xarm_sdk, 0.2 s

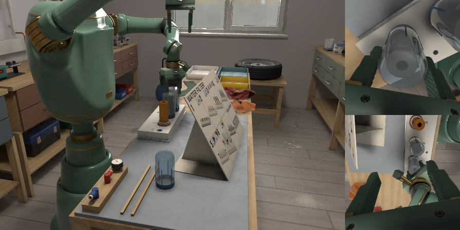R 461 25 443, 0 0 -100, -97 -26 0, 67. L 401 164 141, 1 0 -100, -70 -71 -1, 58. Base. Camera 707 -1131 539, -22 91 -36, 97 23 0
right.set_servo_cartesian([460.6, 24.7, 443.0, 179.9, 0.0, -74.9])
right.set_gripper_position(516)
left.set_servo_cartesian([400.6, 163.9, 141.3, -179.7, -0.1, -44.5])
left.set_gripper_position(449)
base.move(0.0, 0.0, 0.0)

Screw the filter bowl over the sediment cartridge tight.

right.set_servo_cartesian([460.6, 23.9, 443.0, 179.9, 0.0, -74.9])
left.set_servo_cartesian([400.6, 162.0, 141.0, -179.7, 0.2, -74.3])
left.set_gripper_position(401)
base.move(0.1, -0.1, 0.0)
